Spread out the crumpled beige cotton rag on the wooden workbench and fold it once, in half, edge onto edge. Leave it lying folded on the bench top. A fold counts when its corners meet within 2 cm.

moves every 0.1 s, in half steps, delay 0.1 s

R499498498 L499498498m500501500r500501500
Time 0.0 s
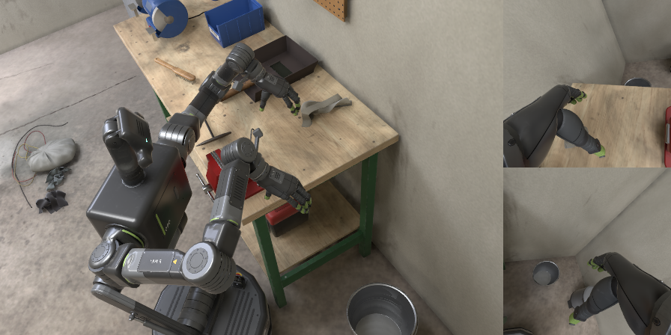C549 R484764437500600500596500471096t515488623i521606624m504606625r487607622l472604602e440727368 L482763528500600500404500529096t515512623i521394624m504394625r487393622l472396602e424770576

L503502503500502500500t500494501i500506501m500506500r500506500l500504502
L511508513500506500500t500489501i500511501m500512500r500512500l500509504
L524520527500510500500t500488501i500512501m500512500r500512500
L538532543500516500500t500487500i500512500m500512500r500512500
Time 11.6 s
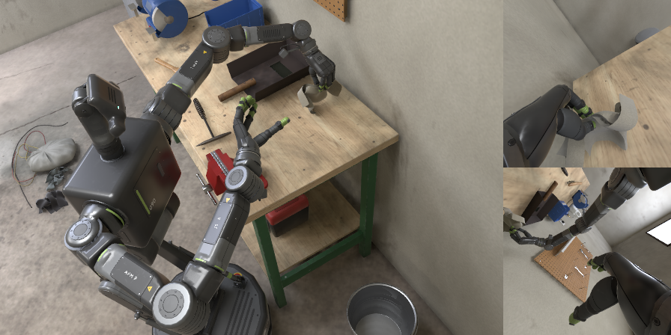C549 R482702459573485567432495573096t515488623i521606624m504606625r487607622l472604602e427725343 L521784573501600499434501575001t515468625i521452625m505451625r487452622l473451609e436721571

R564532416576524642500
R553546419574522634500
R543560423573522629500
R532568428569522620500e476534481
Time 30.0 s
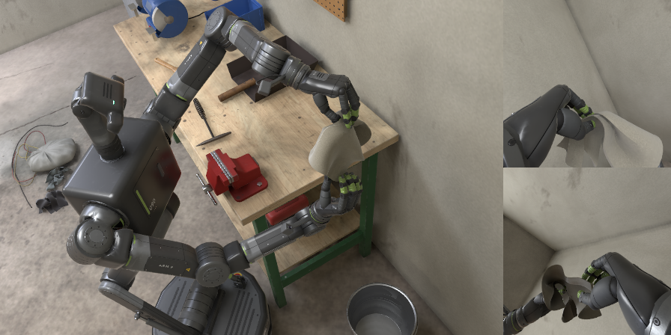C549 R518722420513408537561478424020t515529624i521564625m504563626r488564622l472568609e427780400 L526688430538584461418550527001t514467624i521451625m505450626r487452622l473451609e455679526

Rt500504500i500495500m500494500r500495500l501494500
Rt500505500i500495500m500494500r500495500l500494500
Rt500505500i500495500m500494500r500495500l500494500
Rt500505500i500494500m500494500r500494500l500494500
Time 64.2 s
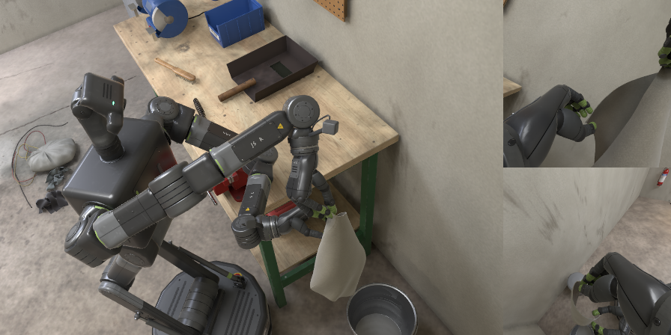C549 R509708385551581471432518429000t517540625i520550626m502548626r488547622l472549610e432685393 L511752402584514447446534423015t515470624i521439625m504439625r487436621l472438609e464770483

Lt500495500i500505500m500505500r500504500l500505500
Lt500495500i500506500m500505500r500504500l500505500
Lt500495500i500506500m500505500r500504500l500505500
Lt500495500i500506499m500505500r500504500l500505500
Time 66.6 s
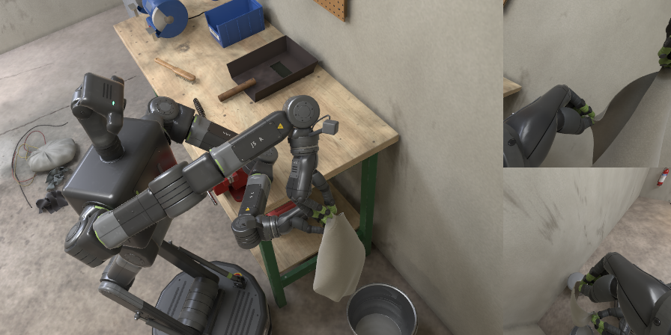C549 R509708385551581471432518429000t517540625i520550626m502548626r488547622l472549610e432685393 L511752402584514447446534423000t514460625i522448626m504453625r487453621l472451609e464770483

hold
hold
hold
hold
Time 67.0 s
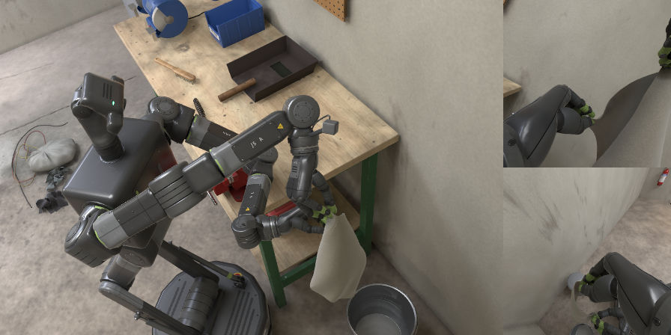C549 R509708385551581471432518429000t517540625i520550626m502548626r488547622l472549610e432685393 L511752402584514447446534423000t514460625i522448626m504453625r487453621l472451609e464770483

hold
hold
hold
hold
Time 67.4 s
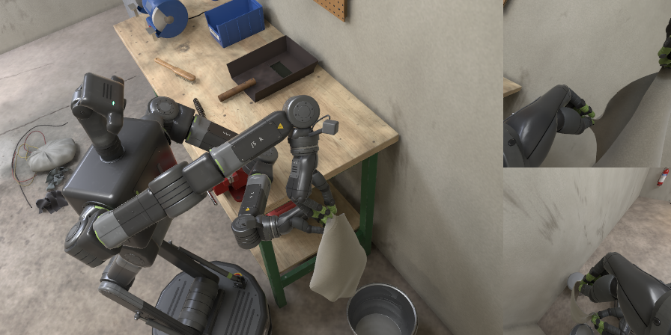C549 R509708385551581471432518429000t517540625i520550626m502548626r488547622l472549610e432685393 L511752402584514447446534423000t514460625i522448626m504453625r487453621l472451609e464770483

hold
hold
hold
hold
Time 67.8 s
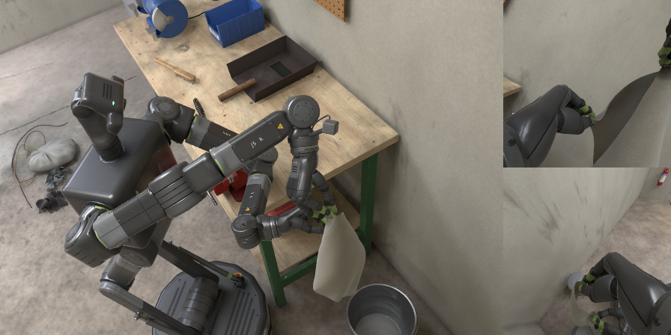C549 R509708385551581471432518429000t517540625i520550626m502548626r488547622l472549610e432685393 L511752402584514447446534423000t514460625i522448626m504453625r487453621l472451609e464770483

hold
hold
hold
hold
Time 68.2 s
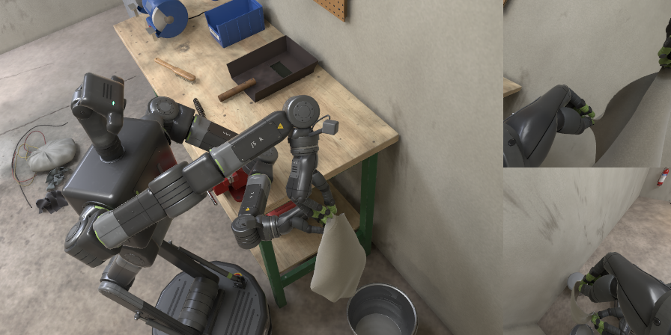C549 R509708385551581471432518429000t517540625i520550626m502548626r488547622l472549610e432685393 L511752402584514447446534423000t514460625i522448626m504453625r487453621l472451609e464770483

hold
hold
hold
hold
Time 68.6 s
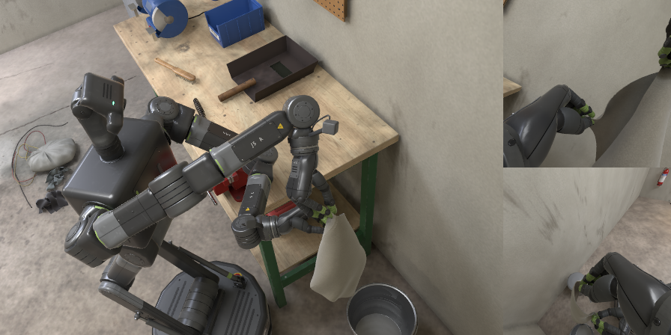C549 R509708385551581471432518429000t517540625i520550626m502548626r488547622l472549610e432685393 L511752402584514447446534423000t514460625i522448626m504453625r487453621l472451609e464770483

hold
hold
hold
hold
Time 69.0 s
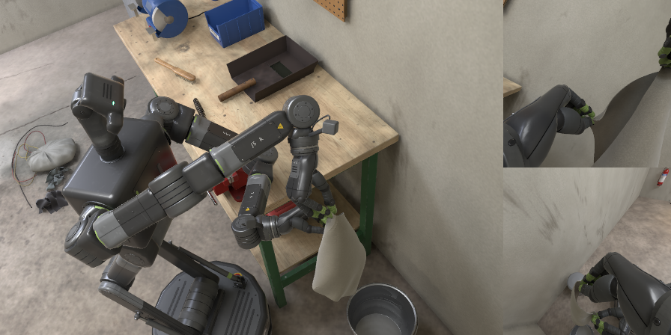C549 R509708385551581471432518429000t517540625i520550626m502548626r488547622l472549610e432685393 L511752402584514447446534423000t514460625i522448626m504453625r487453621l472451609e464770483

hold
hold
hold
hold
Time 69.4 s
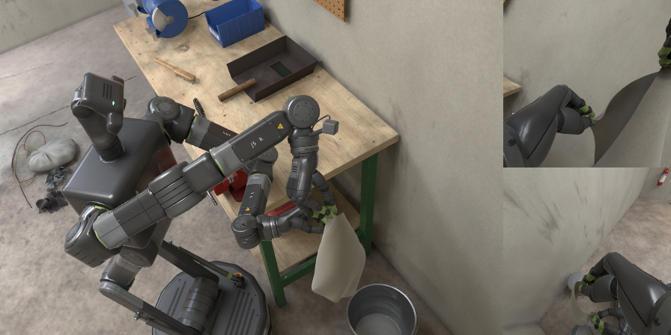C549 R509708385551581471432518429000t517540625i520550626m502548626r488547622l472549610e432685393 L511752402584514447446534423000t514460625i522448626m504453625r487453621l472451609e464770483

hold
hold
hold
hold
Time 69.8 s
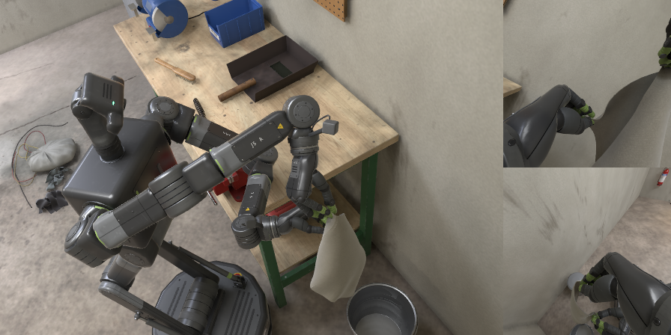C549 R509708385551581471432518429000t517540625i520550626m502548626r488547622l472549610e432685393 L511752402584514447446534423000t514460625i522448626m504453625r487453621l472451609e464770483

hold
hold
hold
hold
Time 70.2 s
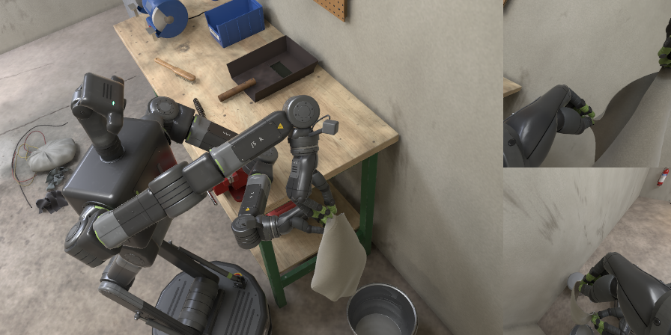C549 R509708385551581471432518429000t517540625i520550626m502548626r488547622l472549610e432685393 L511752402584514447446534423000t514460625i522448626m504453625r487453621l472451609e464770483

hold
hold
hold
hold
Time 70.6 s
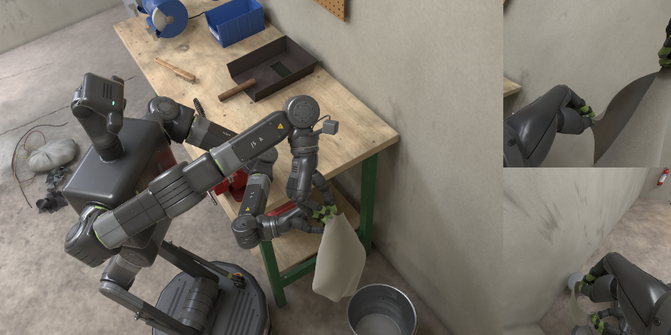C549 R509708385551581471432518429000t517540625i520550626m502548626r488547622l472549610e432685393 L511752402584514447446534423000t514460625i522448626m504453625r487453621l472451609e464770483

hold
hold
hold
hold
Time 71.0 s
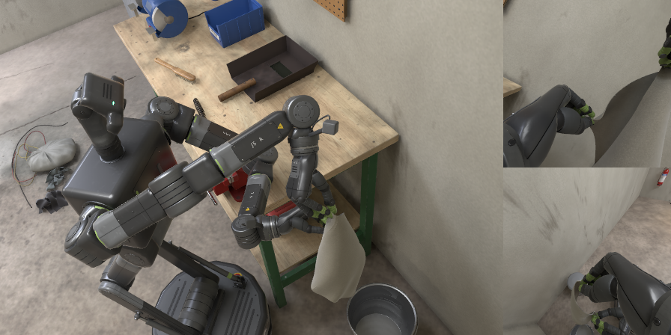C549 R509708385551581471432518429000t517540625i520550626m502548626r488547622l472549610e432685393 L511752402584514447446534423000t514460625i522448626m504453625r487453621l472451609e464770483

hold
hold
hold
hold
hold
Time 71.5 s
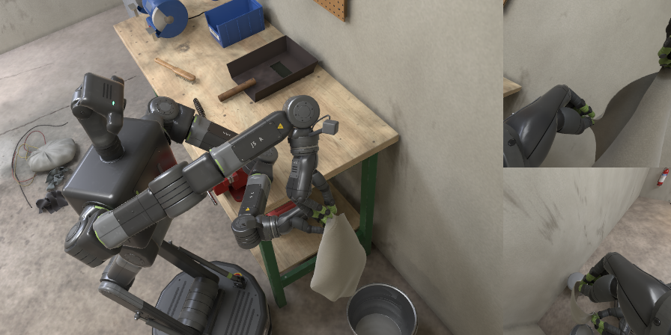C549 R509708385551581471432518429000t517540625i520550626m502548626r488547622l472549610e432685393 L511752402584514447446534423000t514460625i522448626m504453625r487453621l472451609e464770483

hold
hold
hold
hold
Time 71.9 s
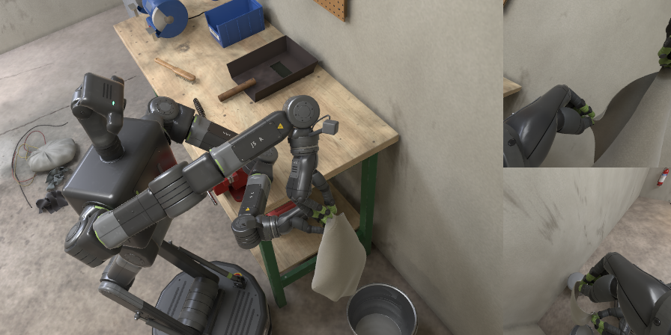C549 R509708385551581471432518429000t517540625i520550626m502548626r488547622l472549610e432685393 L511752402584514447446534423000t514460625i522448626m504453625r487453621l472451609e464770483

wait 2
R496498501500494500500 L499492506502502500500
R495500503498484502500 L500486514506504503500
R493502507496472501500e488486448 L504476527509506507500
R492504513494462501500e483488435 L507470537513510510500
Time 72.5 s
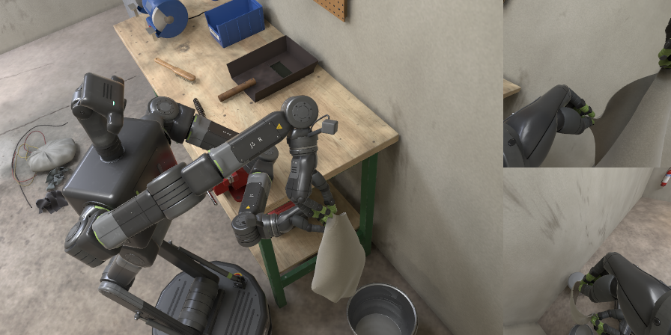C549 R509708386552581473435517426000t517540625i520550626m502548626r488547622l472549610e431683391 L511751403583516447445535424000t514460625i522448626m504453625r487453621l472451609e464770485

R492504515494452501500e476482432 L509462546517512511500
R492504515494446501500 L509460550521514511500
R489504517491442503500 L510456554520516513500e524460570
R491506517491440503500 L510456552520516513500
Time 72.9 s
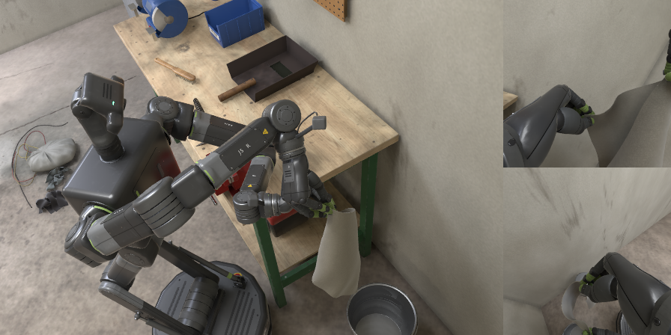C549 R509709389558580486461513409000t516540625i520551626m502548626r488547622l472549610e426680378 L513745411577528443437538433000t514460625i522448626m504453625r487453621l472451609e468766496

R491506517491440503500 L512456552520516513500
R494506515493440503500 L512456552520516513500
R494506515491442503500 L510458552520516513500
R496506516492442501500 L510456552520514513500e507452562
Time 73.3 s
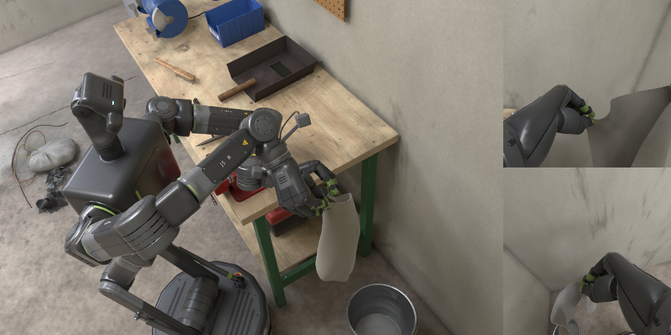C549 R507711393558581505500507400000t515540625i520551626m502549627r488547622l472549610e420678365 L515738422567543440426540446000t514459625i522448626m503452625r487453621l472451609e471758509

R495506519492442501500 L508458554520514515500e503452559
R495504521494442499500i499482492 L508460558520516515500e499452563
R496506530494442499500 L501466561520516513500e492460568
R499508536495442495500 L498472568520516513500e485462571
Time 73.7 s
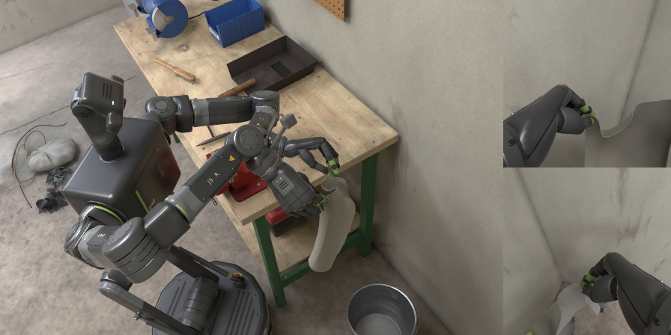C549 R507713398552582523539501408000t513541624i520550625m501550627r488547622l472549610e416681354 L517731433556557440417538459000t514458624i522448626m503452625r487453621l472451609e472749522

R501508545495440493500 L493474574520516513500e479464574
R503512549495440493500t506530486 L492478580520516513500e474468577
R503508549495442491500 L490480577520514513500e471468574
R503510549495442491500 L490482579520514513500e468470568
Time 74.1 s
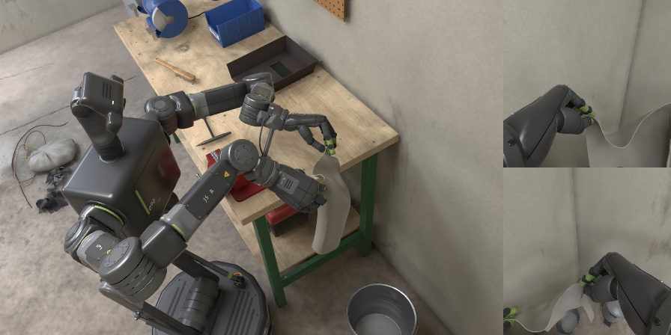C549 R507715407542582539572496431000t511542624i522549625m501553628r488547622l472549610e415686347 L516726447544570444410535474000t513458624i522448626m503451626r487453621l472451609e468742536

R502506551497442491500 L488478577520516515500
R503512549497442493500 L490480579520516515500
R503510549497442491500 L490480577520516515500
R502510551497442491500 L488482577520516513500
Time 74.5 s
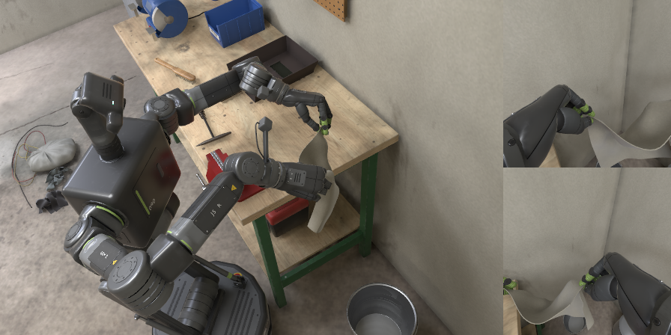C549 R507717418528582551593490465000t510547623i522548625m501550627r488546622l472549610e417693344 L513723463531581450405529488000t513457624i522447626m503451626r487453621l472451609e461736549

R502508555497444491500 L486482577518514513500
R497508558497446493500 L484482580518512513500
R488508569497454493500 L473486587515506510500
R478506580499464494500e530516531 L458492593509500507500
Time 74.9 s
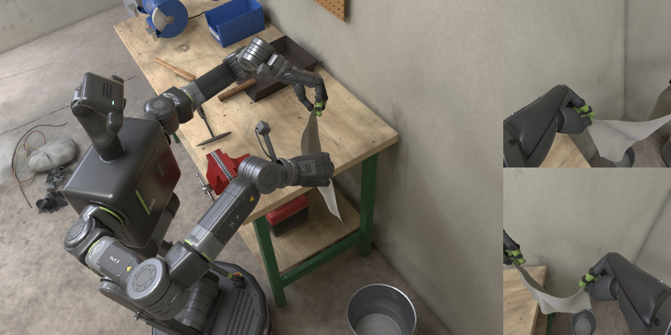C549 R507719429511582556599485503000t510547622i522547625m501550627r488546622l472549610e423702346 L511721479518589459402520501000t513457624i522447626m503450626r487453621l472451609e454732557

R466504592501476496500e525498536 L442500601503494505500
R459504601502484498500e524490542 L434502605500490502500
R456504605502486498500e525486548 L431502607500488502500
R456506605502486498500e525486552 L431502607500488502500
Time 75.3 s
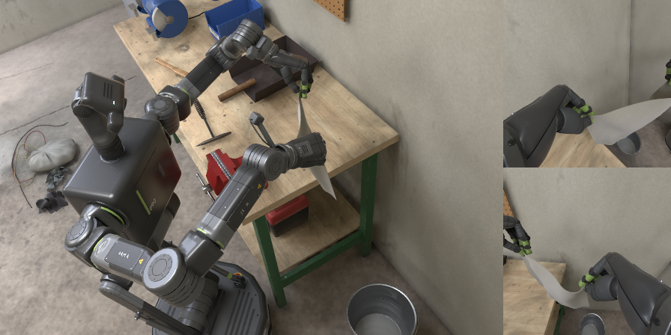C549 R502721447502582557596482522000t510547622i522547625m501550627r488546622l472549610e428703353 L501721499516591462401517499000t513457624i522447626m503450626r487453621l472451609e437729571

R458504603502488498500e526490556 L434502605498488502500
R458506603504488499500e525492560 L433504607498488502500e323462534
R458504605504488499500 L433504607498488502500
R456504603502488498500 L434504605497488504500
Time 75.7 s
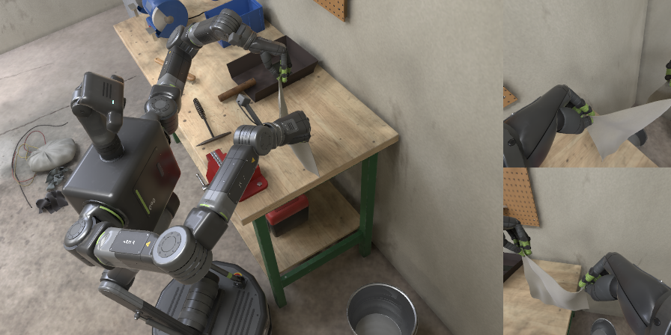C549 R493722468498581559593481530000t510547622i522547625m501550627r488546622l472549610e433701363 L488722521519591463402516490000t514457624i522447626m503450626r487453621l472451609e403721582

R457504595502488498500 L435504597499488504500
R458504581502490498500 L437502586500490502500
R463504557502492500500 L446502561500492502500
R464502537e500486526 L454502540
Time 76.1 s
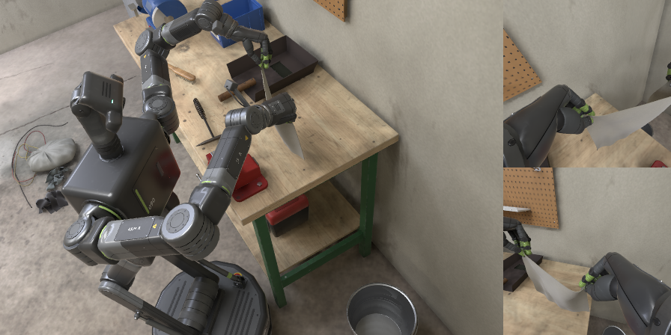C549 R485723486494580559591480537000t510547622i522547624m501550627r488547622l472549610e437699375 L476723539520591463403515483000t514457624i522447626m503450626r487453621l472451609e377722580

R465502517502498500500e496482514 L459502520
R463502507500498498500 L460502512500498500500
R460502500 L457500506e464520486
R456502495 L455502501e464524486
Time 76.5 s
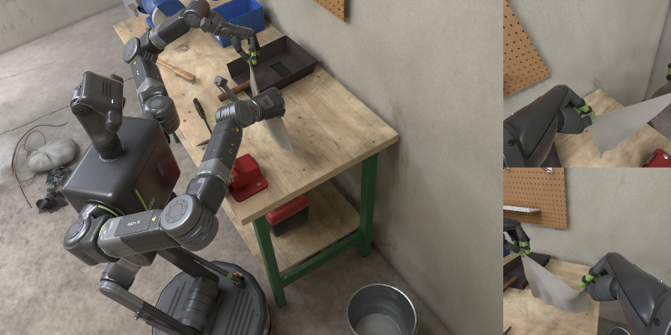C549 R476724493492580559589479540000t510547622i522547624m501550627r488547622l472549610e436696378 L465724547521590463403515480000t514457624i522447626m503450626r487453621l472451609e367725578

R458502494 L458500498502500502500
R467500493 L466500497
R481500495 L480500497
hold
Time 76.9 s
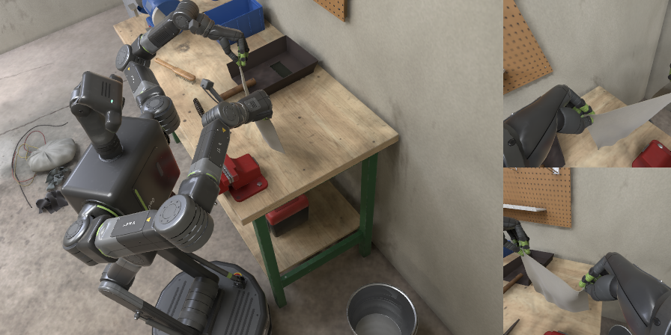C549 R468725493493580559589479540000t510547622i522547624m501550627r488546622l472549610e435694376 L457724548521591463403514479000t514457624i522447626m503450626r487453621l472451609e360728575

hold
hold
hold
hold
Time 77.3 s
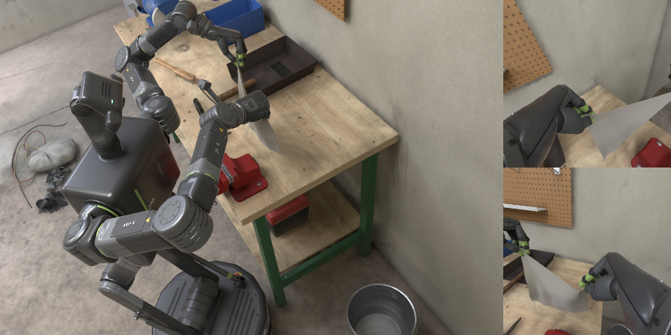C549 R467725493492580559589479540000t510547622i522547624m501550627r488547622l472549610e434694376 L456724548521591463403514479000t514457624i522447627m503450626r487453621l472451609e359729575

R505498493 L505496497
hold
hold
R503500496 L503498496
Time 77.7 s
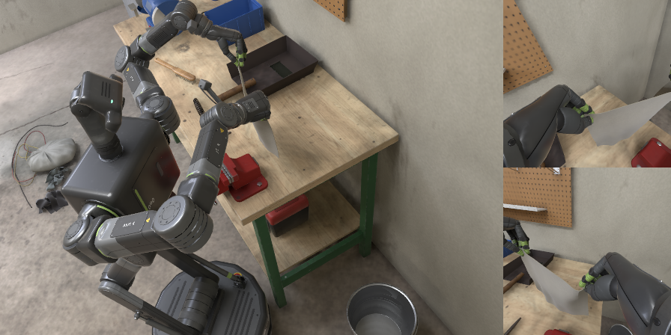C549 R468725493492580559589479540000t510547622i522547624m501550627r488547622l472549610e434694376 L456724548521591463403514479000t514457624i522447627m503450626r487453621l472451609e360729575

hold
hold
hold
hold
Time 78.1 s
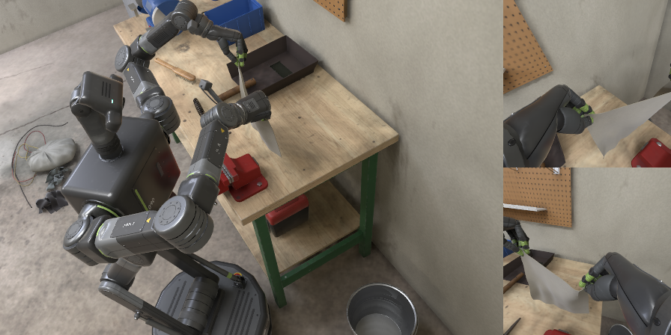C549 R468725493492580559589479540000t510547622i522547624m501550627r488547622l472549610e434694376 L456724548521591463403514479000t514457624i522447627m503450626r487453621l472451609e360729575

hold
hold
hold
hold
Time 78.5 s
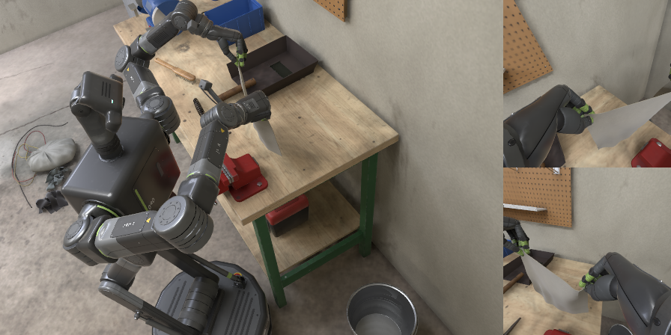C549 R468725493492580559589479540000t510547622i522547624m501550627r488547622l472549610e434694376 L456724547521591463403514479000t514457624i522447627m503450626r487453621l472451609e360729575

hold
hold
hold
hold
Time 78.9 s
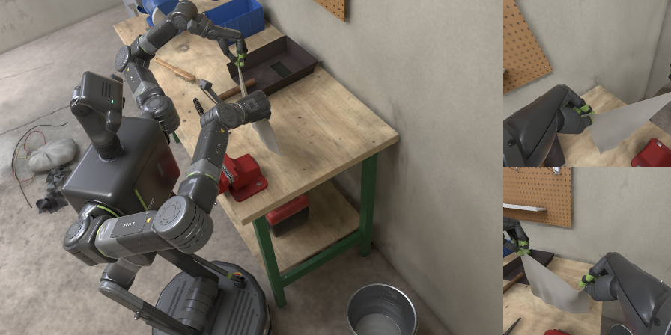C549 R468725493492580559589479540000t510547622i522547624m501550627r488547622l472549610e434694376 L456724547521591463403514479000t514457624i522447627m503450626r487453621l472451609e360729575

hold
hold
hold
hold
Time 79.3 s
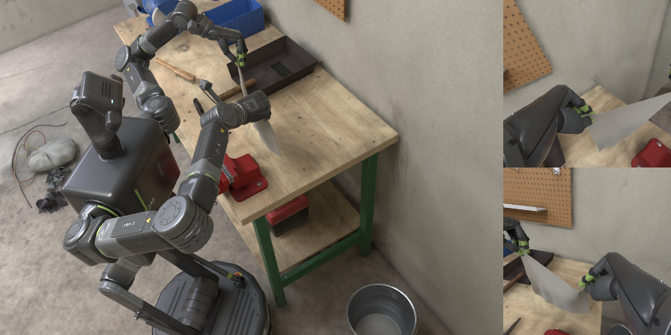C549 R468725493492580559589479540000t510547622i522547624m501550627r488547622l472549610e434694376 L456724547521591463403514479000t514457624i522447627m503450626r487453621l472451609e360729575

hold
hold
hold
hold
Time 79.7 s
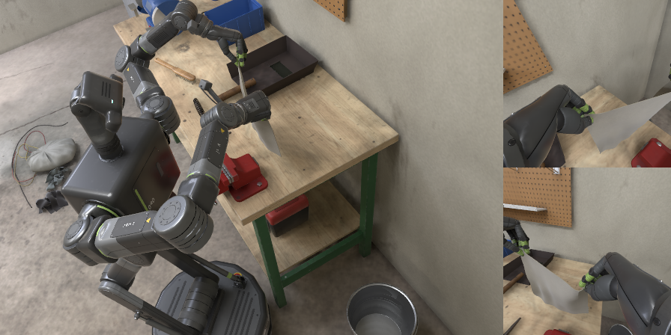C549 R468725493492580559589479540000t510547622i522547624m501550627r488547622l472549610e434694376 L456724547521591463403514479000t514457624i522447627m503450626r487453621l472451609e360729575

hold
hold
hold
hold
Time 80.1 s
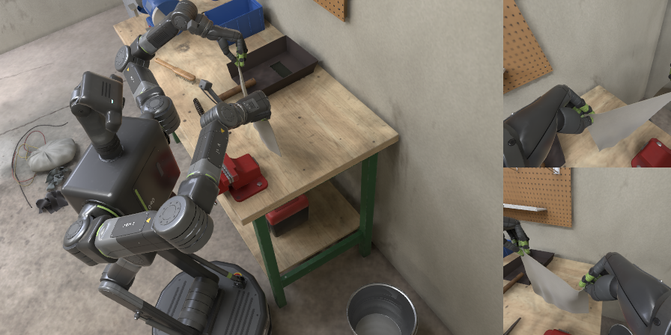C549 R468725493492580559589479540000t510547622i522547624m501550627r488547622l472549610e434694376 L456724547521591463403514479000t514457624i522447627m503450626r487453621l472451609e360729575

hold
hold
hold
R503498496499502504500
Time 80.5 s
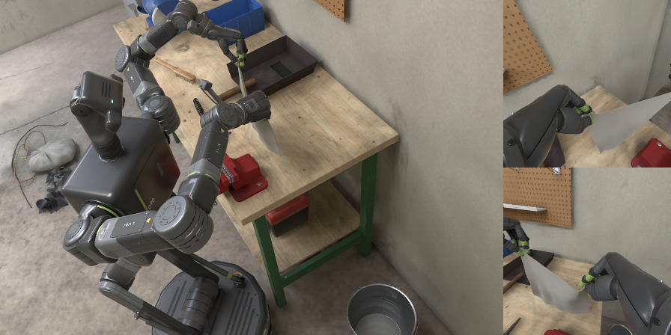C549 R468725493492580559589479540000t510547622i522547624m501550627r488547622l472549610e434694376 L456724547521591463403514479000t514457624i522447627m503450626r487453621l472451609e360729575

R501498496499506506500
R501498496499510508500
R499500496496514512500
R498498498494520515500
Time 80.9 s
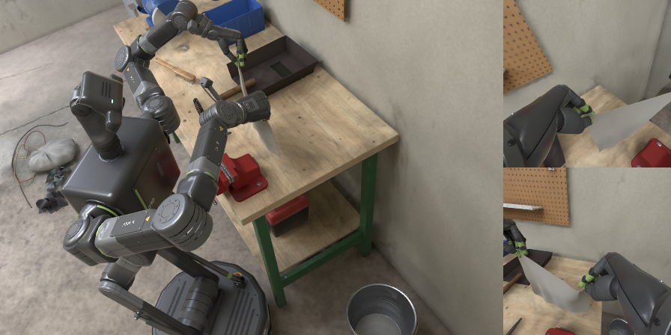C549 R468725493492580559592483536000t510547622i522547624m501550627r488547622l472549610e434693376 L456724547521591463403514479000t514457624i522447627m503450626r487453621l472451609e360729575

R498498498493524517500 L503498496
R498498500493524519500e489470533
R498498498493524521500
R498498498491526521500
